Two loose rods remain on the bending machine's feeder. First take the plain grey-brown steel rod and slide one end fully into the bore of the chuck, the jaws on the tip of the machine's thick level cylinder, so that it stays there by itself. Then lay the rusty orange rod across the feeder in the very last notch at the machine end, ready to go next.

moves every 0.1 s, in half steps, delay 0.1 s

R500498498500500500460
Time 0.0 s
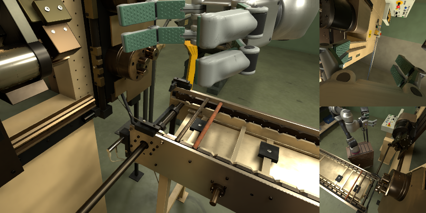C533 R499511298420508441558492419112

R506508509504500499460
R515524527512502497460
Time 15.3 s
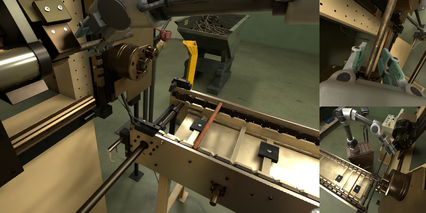C533 R464536384441560554553579470039

R597536521
R590560533
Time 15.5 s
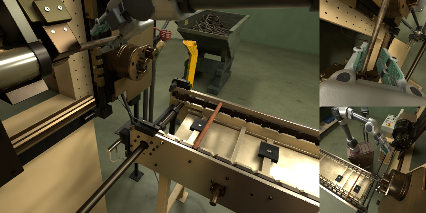C533 R472536384441560554553579470037

R586566535498502499500
R584570536
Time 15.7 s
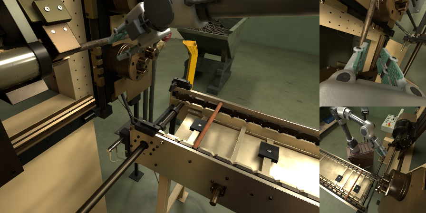C533 R483544389441560554553579470037

R584568534499502496500
R580566533
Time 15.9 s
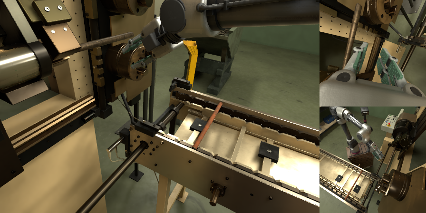C533 R492551392441561553553579469037

R575562532
R571558531
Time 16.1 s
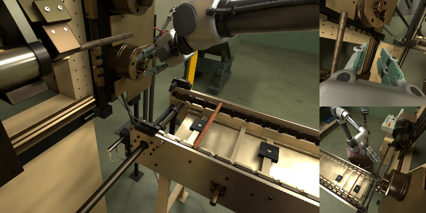C533 R500558395442561553554578469037

R568556527
R568554527499502496500
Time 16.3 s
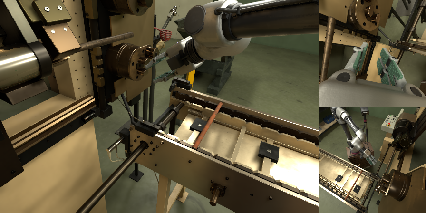C533 R506563398442561553554578469037

R568554527
R570558529
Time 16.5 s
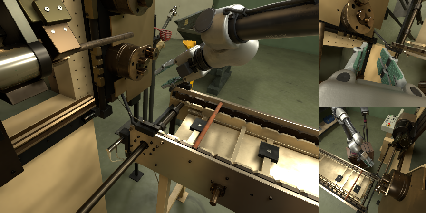C533 R514570401442562554554578468037

R575562530
R579566531499500496500
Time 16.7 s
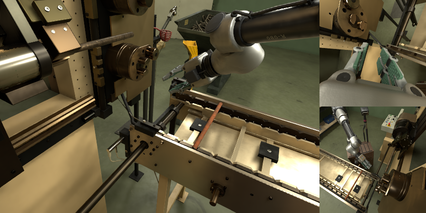C533 R522576404443562554554578468037

R581568532
R582568534
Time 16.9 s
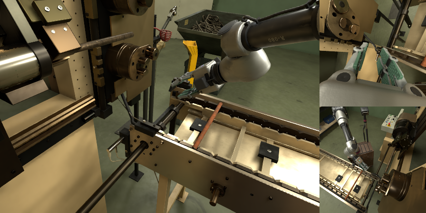C533 R530583408443562554555577468037

R584570534
R584570534498500499500
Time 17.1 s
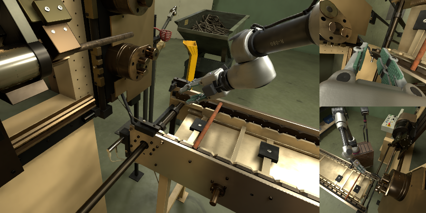C533 R538591412443562554555577468037

R582570534
R582570534499500496500
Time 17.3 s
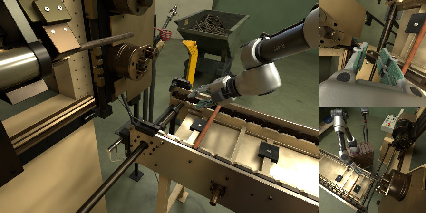C533 R545596414443563553555577468037

R584568534
R582568534
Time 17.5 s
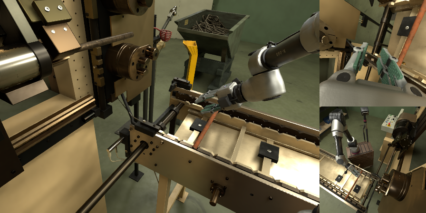C533 R554604418443563553556577468037

R582568534
R582568534500502498500
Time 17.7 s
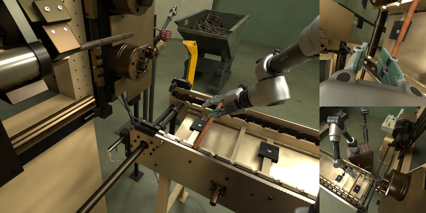C533 R565613423444564553556576468037

R579566531
R564554526500500498500
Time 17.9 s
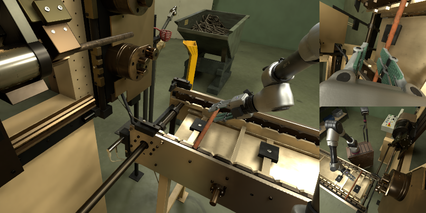C533 R574621426444564553556576467037

R547540518
R525518509
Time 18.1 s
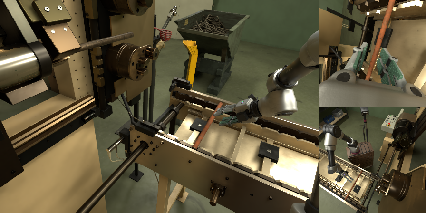C533 R580626429444564552556576468037

hold
R500496498
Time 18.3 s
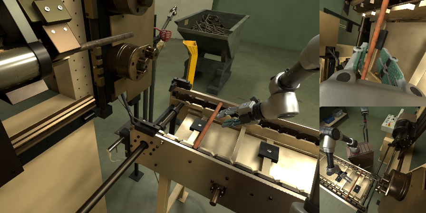C533 R582628430444564552557576468037

hold
hold
